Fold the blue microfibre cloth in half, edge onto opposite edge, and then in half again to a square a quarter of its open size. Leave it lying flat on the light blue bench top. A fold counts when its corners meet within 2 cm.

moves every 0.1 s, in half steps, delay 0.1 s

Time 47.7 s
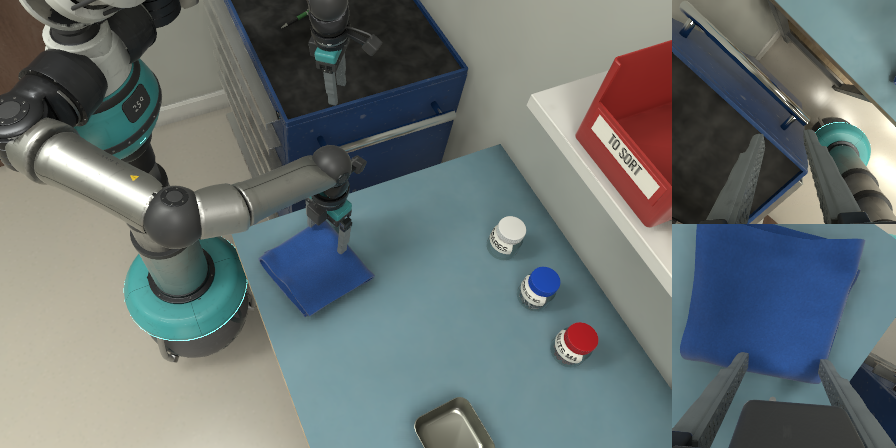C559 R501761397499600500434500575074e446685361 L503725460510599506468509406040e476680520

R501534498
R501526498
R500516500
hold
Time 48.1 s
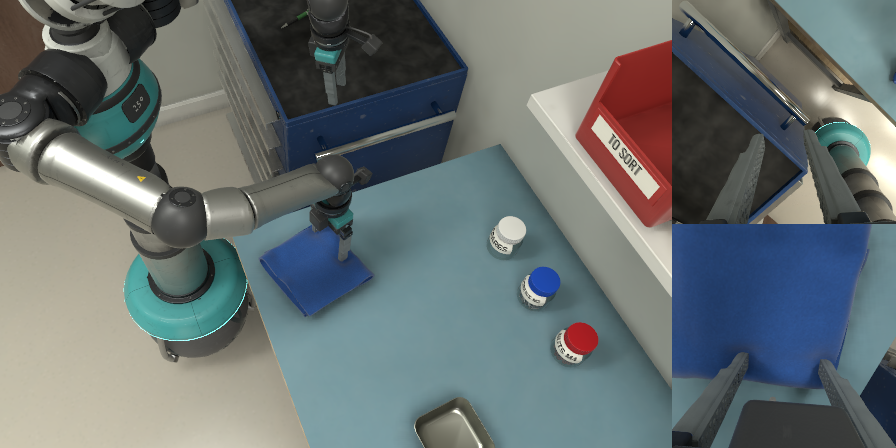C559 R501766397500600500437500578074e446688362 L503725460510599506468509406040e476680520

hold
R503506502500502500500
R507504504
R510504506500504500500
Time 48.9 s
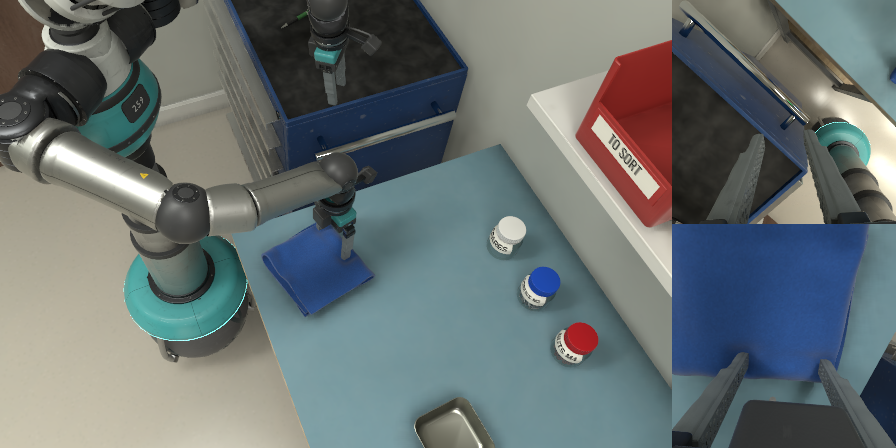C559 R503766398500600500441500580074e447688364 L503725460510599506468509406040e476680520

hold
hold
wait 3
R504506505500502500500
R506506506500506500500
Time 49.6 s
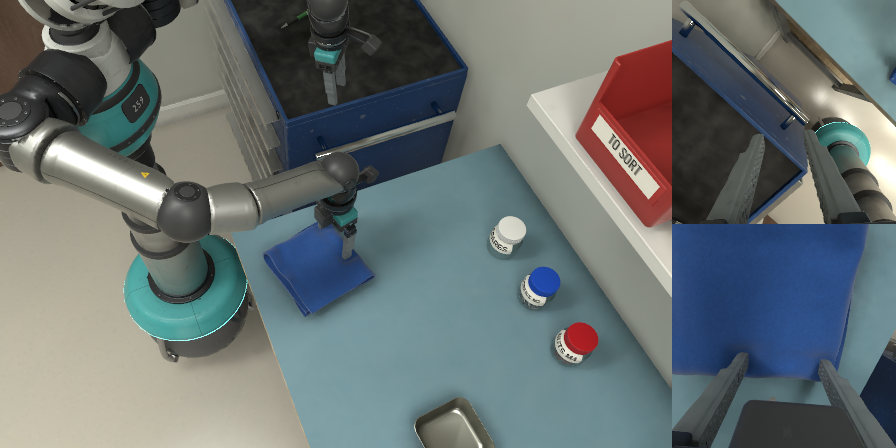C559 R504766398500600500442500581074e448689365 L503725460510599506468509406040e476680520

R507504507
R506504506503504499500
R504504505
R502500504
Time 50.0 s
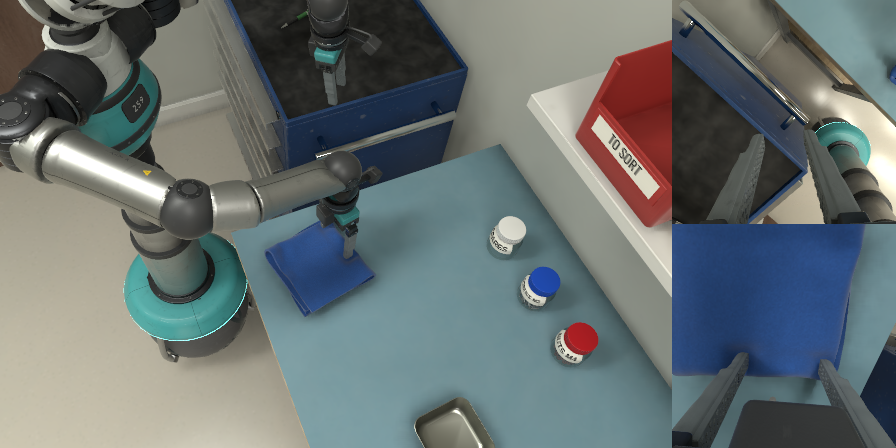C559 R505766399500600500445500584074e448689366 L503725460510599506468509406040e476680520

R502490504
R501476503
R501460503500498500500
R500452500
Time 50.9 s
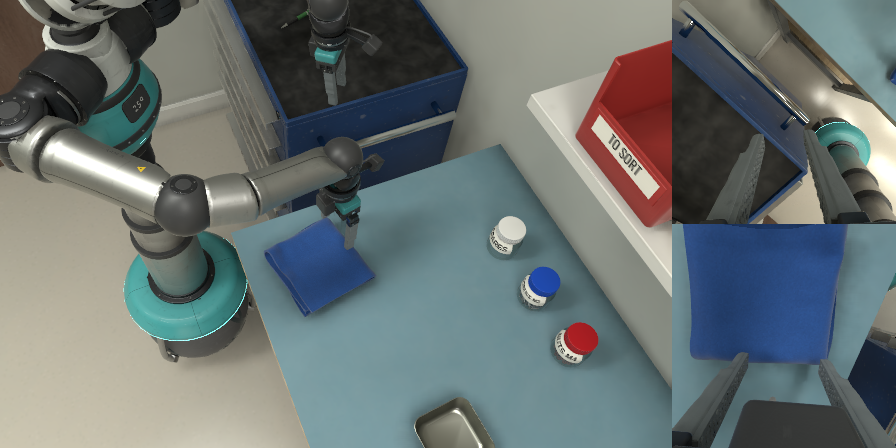C559 R505757399500600500444500583074e448684365 L503725460510599506468509406040e476680520

R483502471500498500500e486490470
R468502441500496500500e468486445
R457506424500496500500
R455512423500496500500
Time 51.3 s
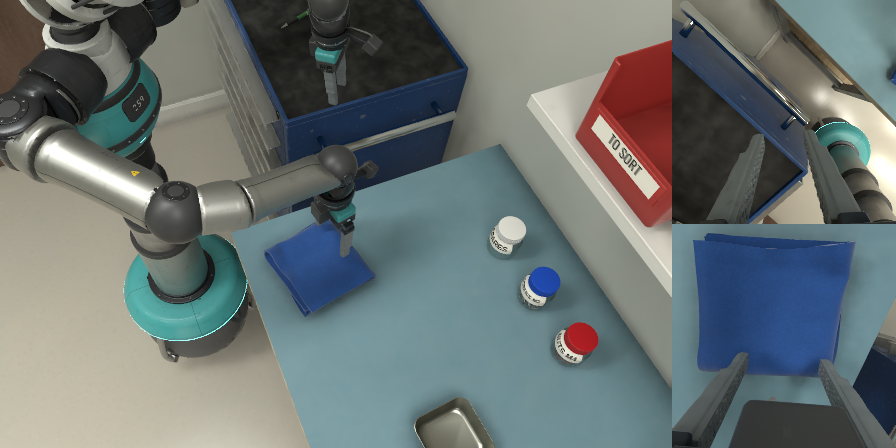C559 R500757391500600500443500582074e442682355 L503725460510599506468508406040e476680520

R464524440
R475536461
R488540481
R496532495
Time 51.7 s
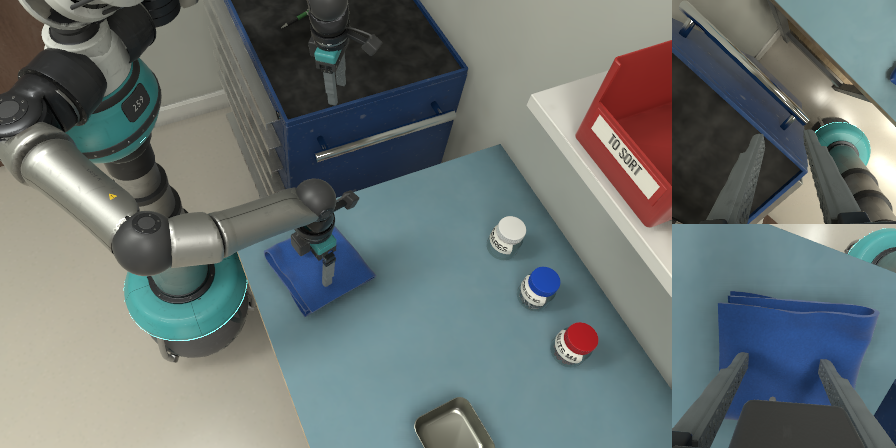C559 R494762380500600500442500581074e437684348 L503725460510599506468508406040e476680520

R494518501500504500500
R491506499500506500500
R491504499
R493498500499502502500
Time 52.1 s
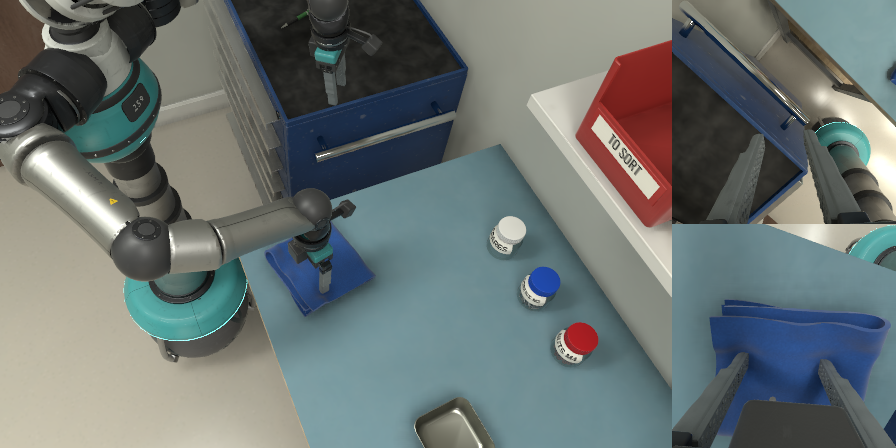C559 R493766379501600500443500582074e436686347 L503725460510599506468509406040e476680520

R493478500
R486458501501500503500
R460456504502496501500
R435472507500492500500
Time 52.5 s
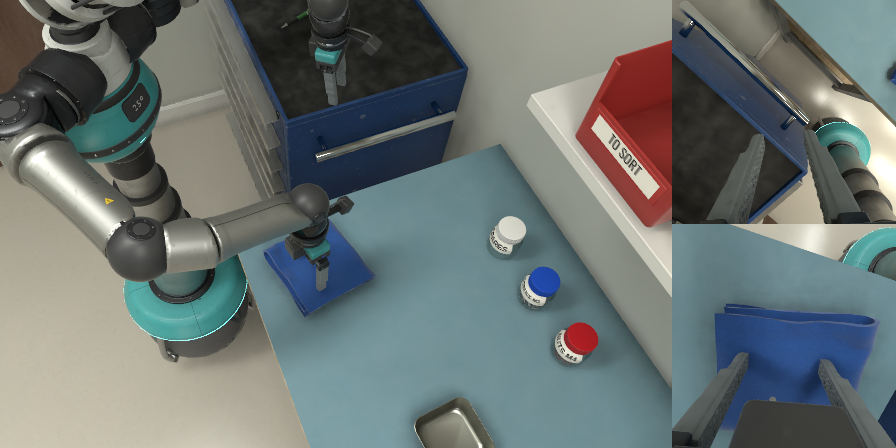C559 R490760379500600500444500583074e433681344 L503725460510599506468508406040e476680520

R438506506500492500500
R459536505
R481546505499498502500
R494538501e505512503
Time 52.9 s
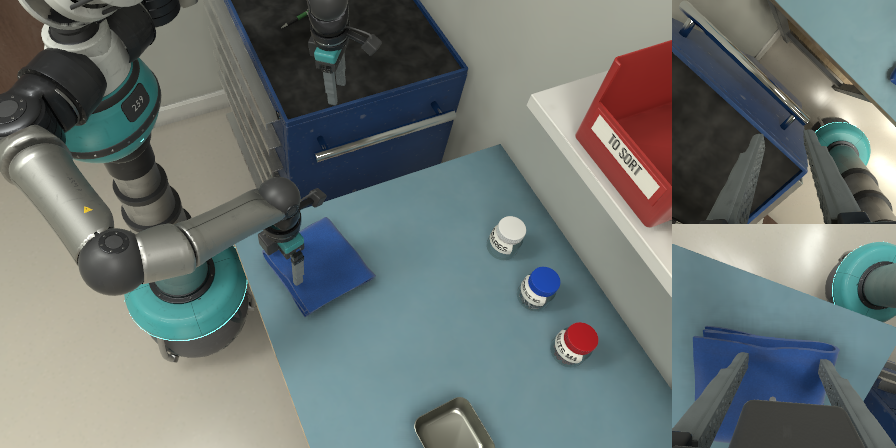C559 R479763381500600500440500580074e428683340 L503725460510599506468508406040e476680520

R500522500
R500504500
R500488500
R500472500
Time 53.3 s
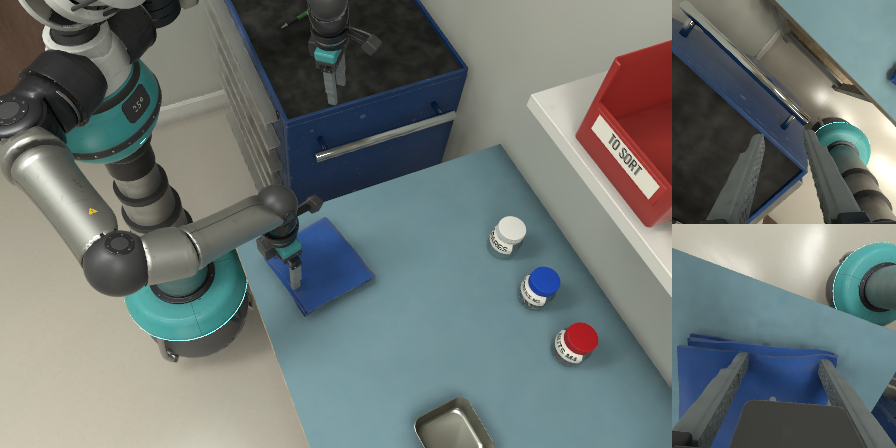C559 R479766381500600500440500580074e429683340 L503725460510599505468508406040e476681520

R500452500
R500440500
R500460500
R502486501
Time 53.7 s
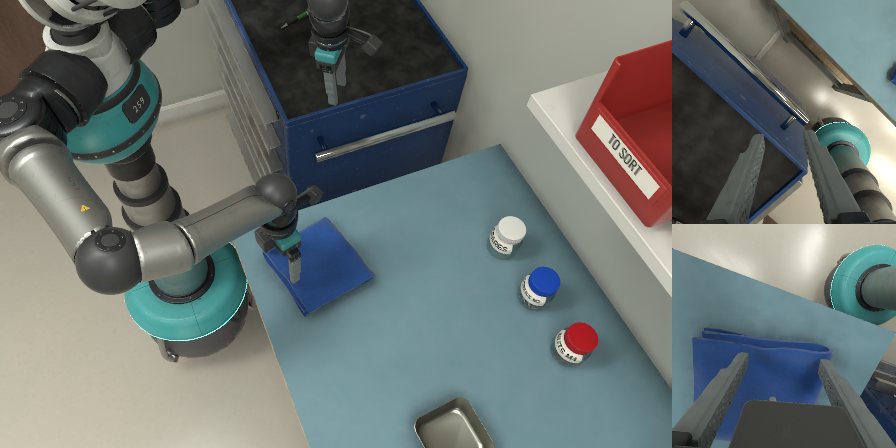C559 R479756381500600500440501580074e427678339 L503725460510599506468509406040e476681520

hold
hold
R485470479
R471442456
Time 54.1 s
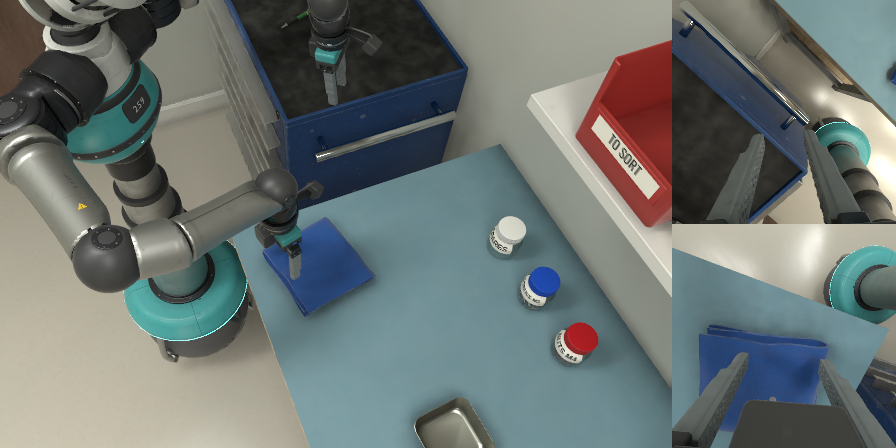C559 R478755380500600500439500580074e426677338 L503725460510599506468509406040e476681520

R459432440
R455438432502502501500
R453444427502508501500e423478465
R452450421500512500500e420480470
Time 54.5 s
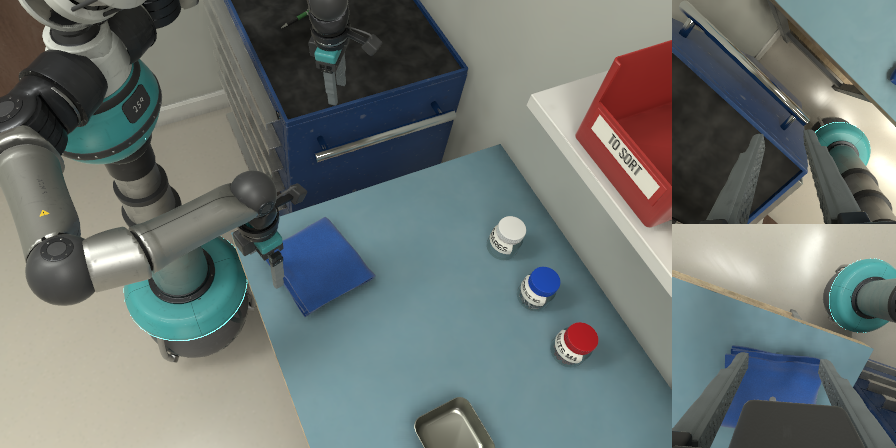C559 R471742369500600500440500580074e414673332 L503725460510599505468508406040e476681520

R451456419499512502500
R450462418499510502500
R452466414500512500500
R452472414500512500500
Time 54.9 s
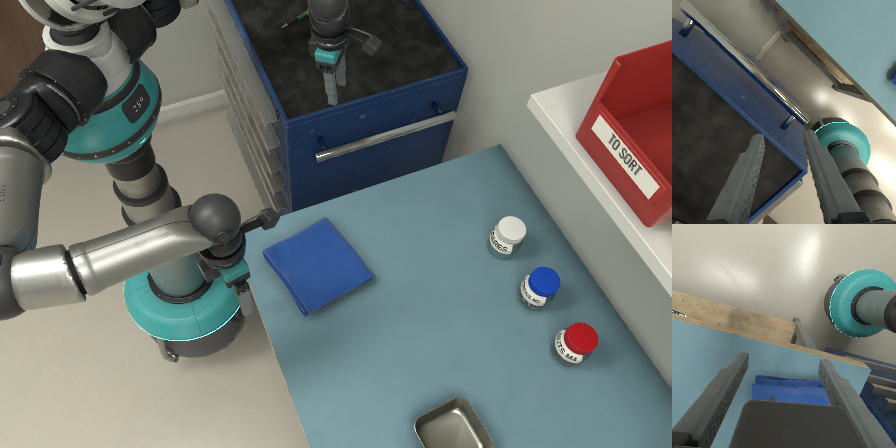C559 R459731349501600500448500585074e393671325 L503726460510599505468508406040e476681520

R455482421499510502500
R463490435499508502500
R479494461
hold
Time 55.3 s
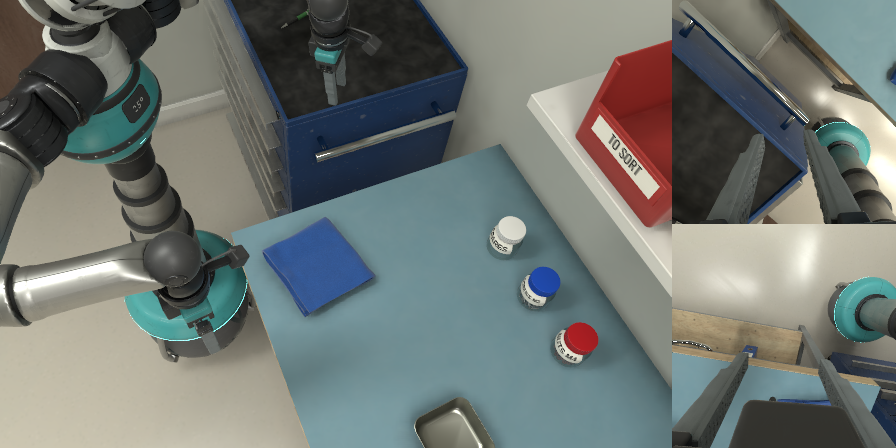C559 R450727333500600500454500589074e383673324 L503725460510599505468508406040e476681520

hold
hold
hold
hold
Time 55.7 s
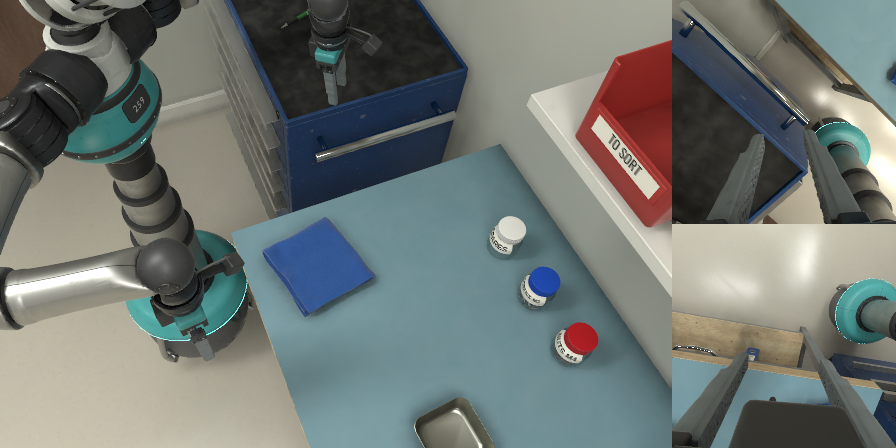C559 R450727333500600500454500589074e383673324 L503725460510599506468509406040e476681520

hold
hold
hold
hold
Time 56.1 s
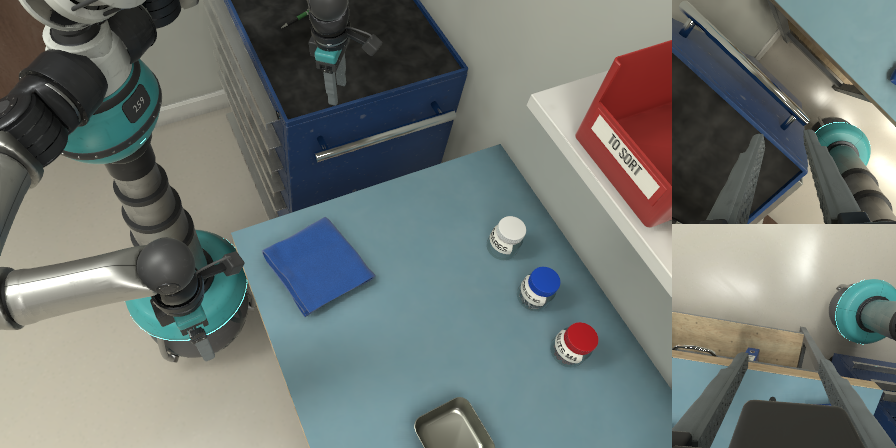C559 R450727333500600500454500589074e383673324 L503725460510599506468509406040e476681520

hold
hold
hold
hold
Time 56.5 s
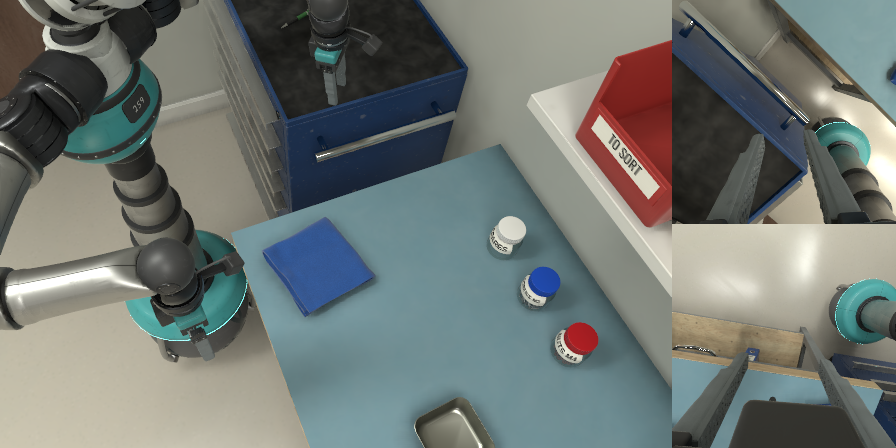C559 R450727333500600500454500589074e383673324 L503725460510599506468509406040e476681520

done
